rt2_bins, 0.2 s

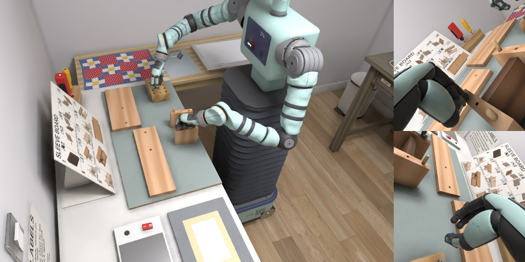R 453 -163 999, 0 0 -100, 72 70 0, 18, tips 13 24 105, 20 54 106, 5 55 106. L 435 117 971, 24 -24 -94, -83 45 -33, 0, tips 17 -37 68, 14 -40 105, 5 -37 63. Base. Camera 746 980 1867, -29 -65 -70, -93 36 5

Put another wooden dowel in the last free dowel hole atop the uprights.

0 133 97 122 128 128 128 199 128 128 128 128 128 128 128 128 128 128 128 128 128 128 128 255 128 128 128 128 128 128 128 128 128 128 128 128
